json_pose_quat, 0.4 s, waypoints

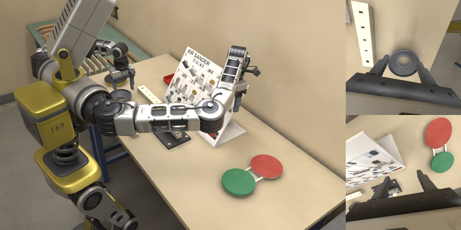R 517 -331 221, 0 0 -100, -34 -94 0, 71. L 385 199 92, 0 0 -100, -96 27 0, 74. Base. Camera -330 -886 934, 55 57 -62, 72 -69 0
{"right": {"position": [0.517, -0.331, 0.221], "rotation": [0.000, -0.985, 0.175, 0.001], "gripper": 0.071}, "left": {"position": [0.385, 0.199, 0.092], "rotation": [0.001, 0.605, -0.796, 0.000], "gripper": 0.074}, "base": [0.000, 0.000, 0.000]}

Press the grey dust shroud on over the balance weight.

{"left": {"position": [0.383, 0.241, 0.074], "rotation": [0.002, 0.661, -0.750, 0.001]}}
